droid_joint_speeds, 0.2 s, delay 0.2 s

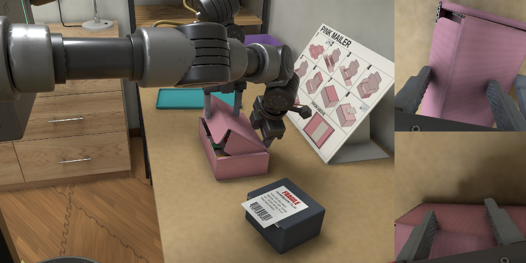R joints 86 -3 -119 40 -43 35 -29, 674 7 52, 1 45 -89, -3 -89 -45, 60. L joints 104 -1 -122 76 -62 21 77, 574 46 121, 0 0 -100, 100 -3 0, 70. Torso joints 715. Base. Camera 306 -772 585, 20 83 -52, 97 -24 0

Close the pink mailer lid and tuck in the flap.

[0.00, 0.01, 0.00, 0.01, 0.00, 0.00, 0.00, 0.45, -0.05, 0.12, 0.03, 0.62, 0.12, -0.88, 0.42, 0.37, 0.000, 0.000, 0.000, 0.00]
